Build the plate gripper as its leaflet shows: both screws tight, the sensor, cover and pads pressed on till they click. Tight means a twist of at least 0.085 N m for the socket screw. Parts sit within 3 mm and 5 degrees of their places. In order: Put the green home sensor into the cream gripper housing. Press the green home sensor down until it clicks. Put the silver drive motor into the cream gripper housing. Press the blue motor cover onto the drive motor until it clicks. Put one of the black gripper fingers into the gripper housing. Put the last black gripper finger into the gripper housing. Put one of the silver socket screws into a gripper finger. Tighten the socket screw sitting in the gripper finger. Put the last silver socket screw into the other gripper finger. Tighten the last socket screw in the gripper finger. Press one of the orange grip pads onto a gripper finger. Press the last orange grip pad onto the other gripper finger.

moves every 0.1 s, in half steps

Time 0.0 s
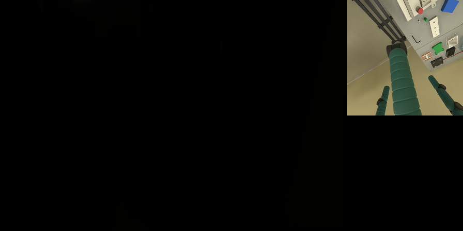C520 R589514359549587508451519585128e567422303

hold
B500500502
B501500507
B502500514
B503500521
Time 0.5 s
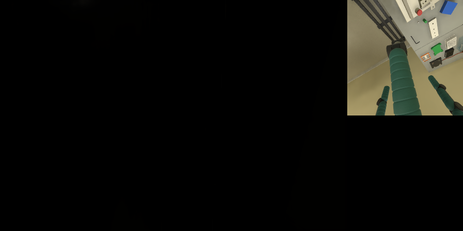C520 R587514360549587510450519584128e566422304

B503500528
B504500535
B505500542
B507499547
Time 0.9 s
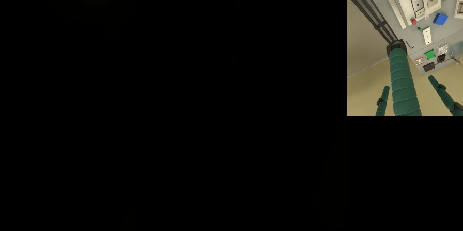C520 R579514367548587514441519579128e563422309

B508499553
B508499559
B509498564
B510497569
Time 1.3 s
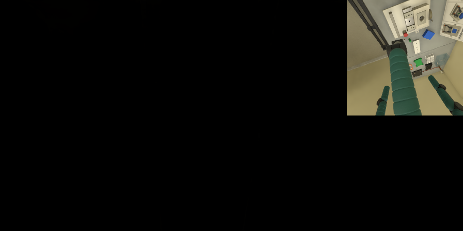C520 R564514377545587522429519567128e558422317

B511497572
B512496576
B512495578
B512494581
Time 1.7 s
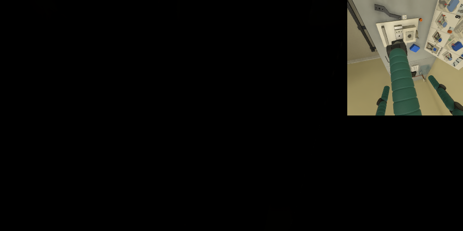C520 R546514383540587530417520552128e551422324

B512493584
B512492585
B511491585
B511491585
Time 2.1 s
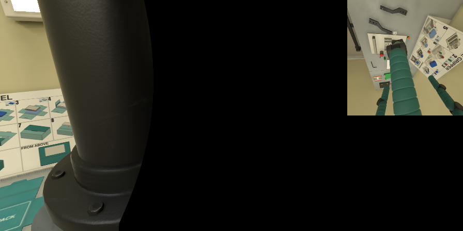C520 R522514386531587539407520530128e542422330

B511490586
B510489585
B509489583
B508489580
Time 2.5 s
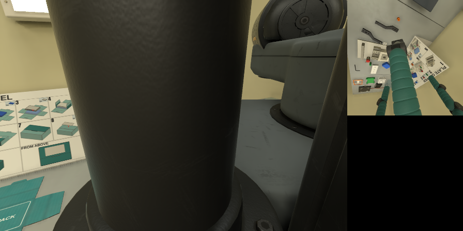C520 R499514381520587546402520506128e532422332

B506489577
B505490574
B505491569
B504491565
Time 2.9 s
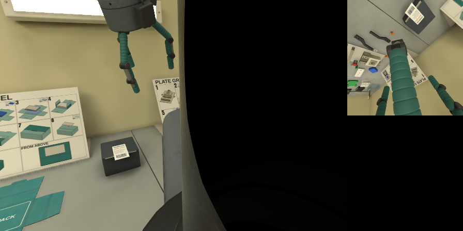C520 R480514370509587549403520483128e524422330

B503491561
B502492555
B501493549
B501494544
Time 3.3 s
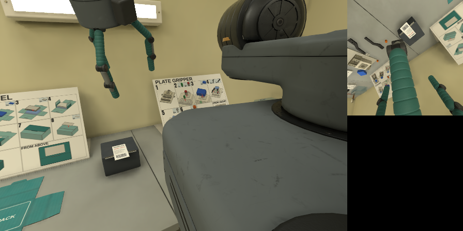C520 R467514357499587550408520465128e519422327

B501495537
B501496530
B500497524
B500498517
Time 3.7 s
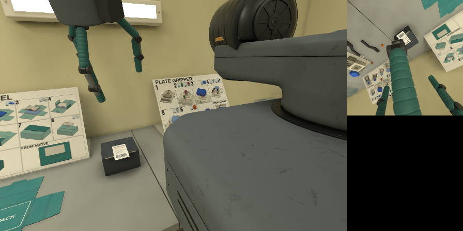C520 R462514350495587550412519456128e516422324

B500499509
hold
hold
hold
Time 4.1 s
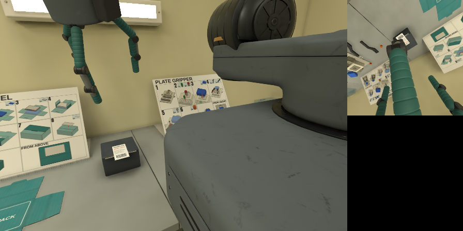C520 R461514348494587549413519455128e516422324

R500504500
R500514500e500514500
R500524500e500526500
R500534500e500536500
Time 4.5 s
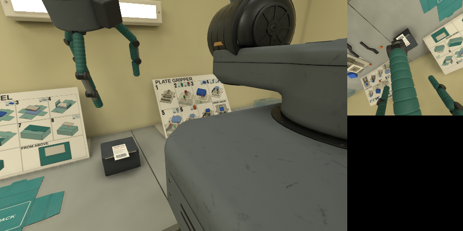C520 R461517348494587549413519455128e516425324

R500544500e497540499
R500554500e495544498
R500550500e496544500
R500540500e500542500
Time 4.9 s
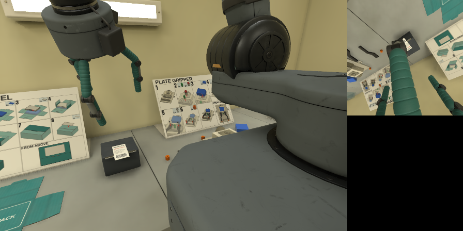C520 R461526348494587549413519455128e515434323

R500540500e500542500
R500540500e502542499
R500544500e500544500
R500542500e500544500
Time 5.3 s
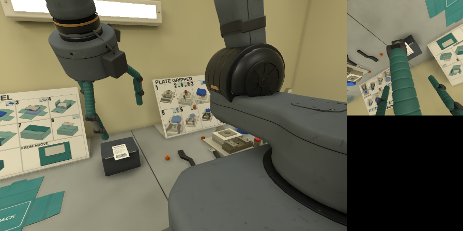C520 R461536348494587549413519455128e515443323

R500542500e500542500
R500542500e500542500
R501544497e500544500
R502542499e500544500
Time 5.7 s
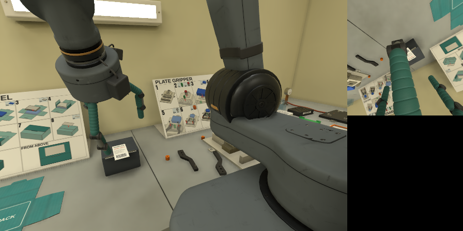C520 R461546348494587549413519455128e515452323

R500540500e500542500
R500542500e500542500
R500542500e500544500
R500544500e500544500
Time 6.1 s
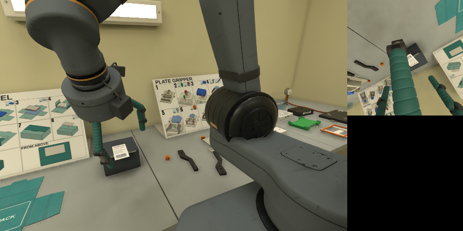C520 R461553348494587549413519455128e515461323

R500542500e500544500
R500540500e500542500
R500532500e505540502
R500520500e505530502
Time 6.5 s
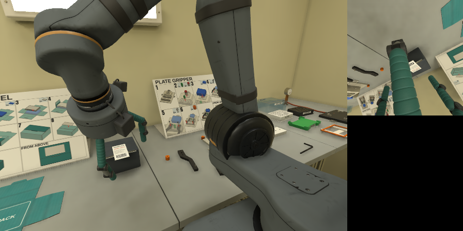C520 R461563348494587549413519455128e515470323

hold
hold
hold
hold
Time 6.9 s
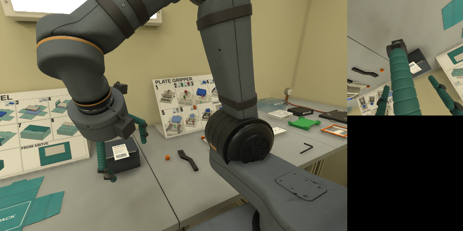C520 R461564348494587549413519455128e516472324

hold
R514496506475506527460
R533492513453512554460
R571488528446522564460
